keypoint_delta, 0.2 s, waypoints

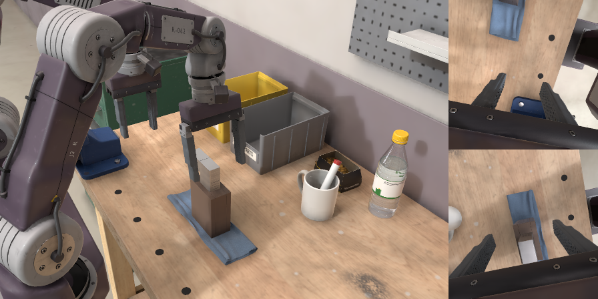R -11 521 734, 11 98 -15, -84 1 -54, 99. L -195 519 883, 0 100 0, -85 0 -53, 59. Camera 1582, 0 55 84, 100 0 0

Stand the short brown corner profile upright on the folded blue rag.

R511478484499499498499498498 L500500500500500500500500500
